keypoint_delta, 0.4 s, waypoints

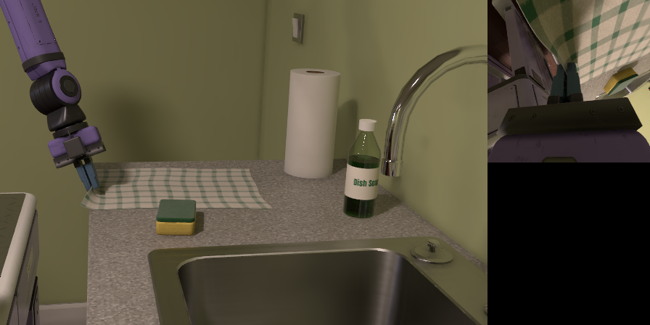R -279 400 1187, 39 90 -19, 91 -36 20, 2. Camera 1334, 1 28 96, 100 -5 0

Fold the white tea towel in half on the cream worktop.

R513492503495501499487506497
